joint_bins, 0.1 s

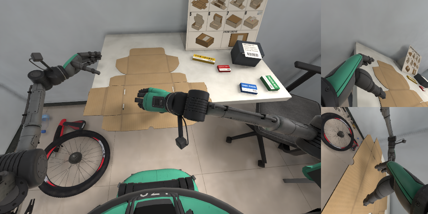R joints 48 48 -67 135 24 -56 -8, 417 -11 38, 57 -5 -82, 16 99 6, 96, tips 15 -12 123, 21 106 124, 4 106 126, -13 107 122, -28 104 102. L joints 37 23 3 64 97 -59 -5, 652 238 61, 12 -96 -26, -99 -10 -9, 96, tips 15 12 123, 21 -106 124, 4 -106 126, -13 -107 122, -28 -104 102. Torso joints 195. Base. Head -5 48. Camera 155 -6 446, 52 -6 -85, -9 -100 2

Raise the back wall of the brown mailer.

125 128 125 126 124 133 124 255 128 128 128 128 128 128 128 128 128 128 128 128 128 128 128 128 127 129 127 129 128 127 255 128 128 128 128 128 128 128 128 128 128 128 128 128 128 128 128 128 128 128 128 128
